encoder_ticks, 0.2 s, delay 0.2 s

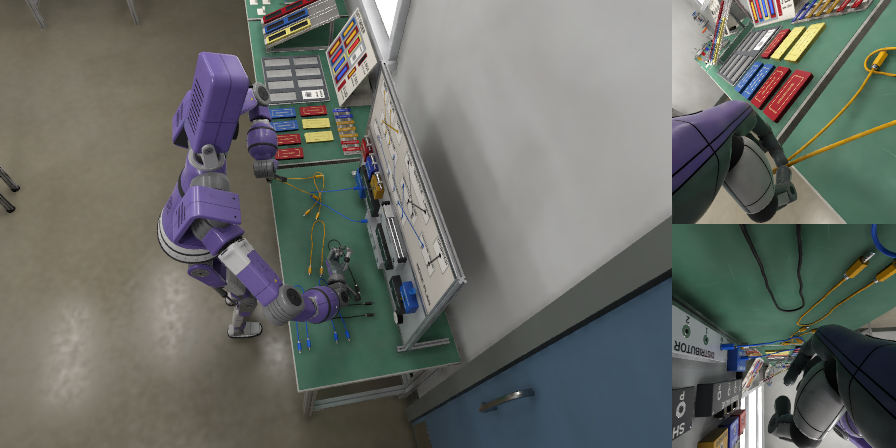R joints 70 54 -108 76 17 56 -107, 457 -151 146, 52 76 39, -32 60 -73, 6, tips 18 32 106, 18 62 107, 6 44 74, -10 41 66. L joints 69 54 -112 136 35 -112 161, 219 255 65, -10 4 -99, -35 -94 0, 0, tips 18 -38 106, 19 -52 108, 7 -45 63, -10 -43 56. Torso joints 525. Base. Camera 153 -886 1576, 17 50 -85, 98 -19 8
2841,2661,825,2908,2241,2685,828,6,18,32,106,18,62,107,6,44,74,-10,41,66,2827,2657,777,3595,2446,777,3878,0,18,-38,106,19,-52,108,7,-45,63,-10,-43,56,525,0,0,2048

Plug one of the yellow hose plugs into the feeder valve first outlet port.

2840,2661,825,2907,2241,2685,828,7,17,31,107,18,63,108,6,44,75,-10,41,66,2887,2661,789,3630,2553,737,3861,0,18,-44,103,20,-46,105,7,-45,63,-10,-42,56,525,0,0,2048
